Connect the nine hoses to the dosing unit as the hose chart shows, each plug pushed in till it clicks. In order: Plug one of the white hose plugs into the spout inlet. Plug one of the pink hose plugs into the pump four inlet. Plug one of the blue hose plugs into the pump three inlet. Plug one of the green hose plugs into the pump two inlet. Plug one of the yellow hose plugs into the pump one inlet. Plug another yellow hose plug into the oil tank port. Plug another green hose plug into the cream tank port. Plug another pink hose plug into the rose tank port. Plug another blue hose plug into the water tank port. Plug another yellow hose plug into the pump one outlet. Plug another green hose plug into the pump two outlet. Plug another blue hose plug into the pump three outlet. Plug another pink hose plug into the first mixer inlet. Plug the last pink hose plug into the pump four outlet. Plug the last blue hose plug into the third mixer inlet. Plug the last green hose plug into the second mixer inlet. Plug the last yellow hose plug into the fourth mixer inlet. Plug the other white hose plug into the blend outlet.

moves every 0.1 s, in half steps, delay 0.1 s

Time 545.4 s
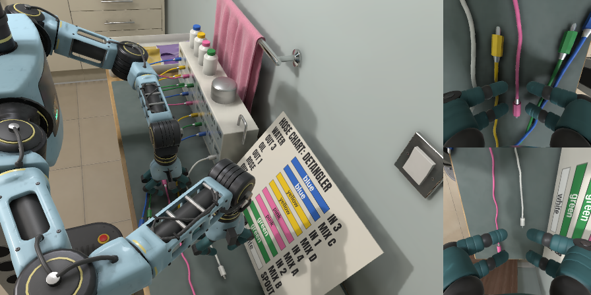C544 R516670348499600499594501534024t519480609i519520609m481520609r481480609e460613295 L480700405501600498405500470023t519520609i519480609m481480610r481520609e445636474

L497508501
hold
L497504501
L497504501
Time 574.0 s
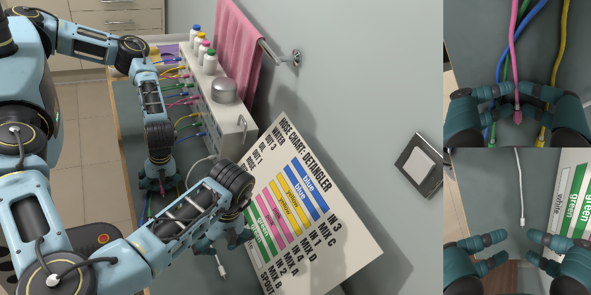C544 R516670348499600499594501534024t519480609i519520609m481520609r481480609e460615295 L476702411498600506596500526001t519508611i519490610m481487609r481514609e446632477

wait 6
Lt500496497i500506496m500504498r500495498
Lt500495496m500505497r500495497
hold
L497502501
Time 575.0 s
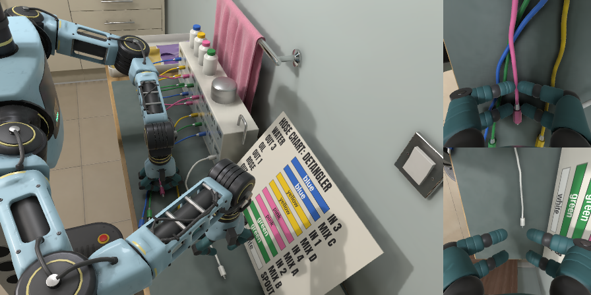C544 R516670348499600499594501534024t519480609i519520609m481520609r481480609e460615295 L476702411498600506596500526001t519508610i519490610m481487609r481513609e446632477

Li500507496
hold
hold
L497492501i500508495m500506497r500494497
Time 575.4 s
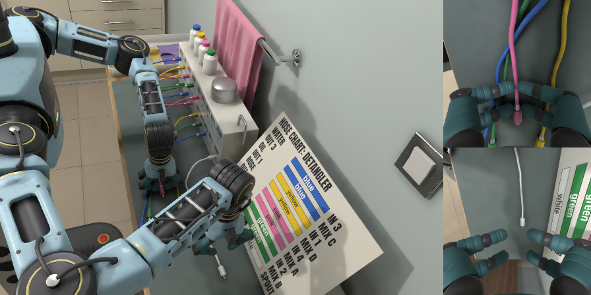C544 R516670348499600499594501534024t519480609i519520609m481520609r481480609e460615295 L476702411498600506596500526001t519508610i519490610m481487608r481513608e446632477

L497484501t500494495i500509494m500507496r500493496
L496476503
L496472503
L497474505
